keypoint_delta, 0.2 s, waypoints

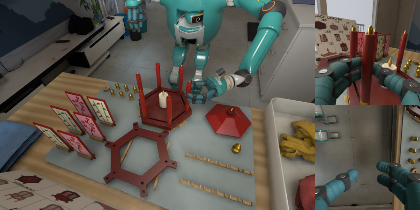R -111 308 782, 1 100 0, -34 0 -94, 30, tips 0 -24 145, 12 22 147, -12 23 146. L 89 429 436, -95 0 -32, -32 -1 95, 11, tips 0 14 144, 12 -14 146, -12 -14 146. Base. Camera 1340, -5 74 67, 100 7 0

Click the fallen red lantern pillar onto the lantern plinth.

R500500500501500504498500495t500500500i500500500m500500500 L500503500504501490497501510t500475486i500520491m500520490 B500500500
